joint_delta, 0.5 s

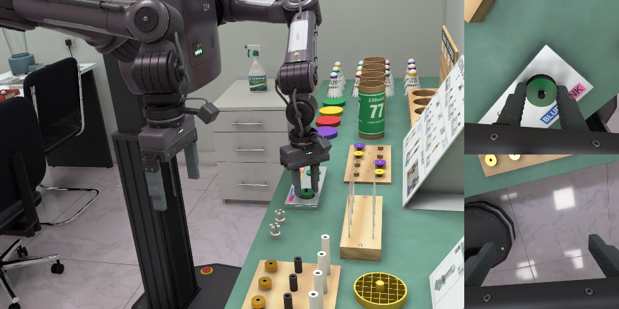R joints 26 116 -33 111 -77 20 101, 322 -516 234, 0 0 -100, 0 -100 0, 110. L joints 87 -11 -114 71 -67 5 127, 429 -111 36, 0 0 -100, -72 -69 0, 35. Torso joints 731. Camera 771 -1191 618, -41 83 -38, 91 40 -11

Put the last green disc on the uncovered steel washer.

R501500499501500500500500 L494497497494503498498514
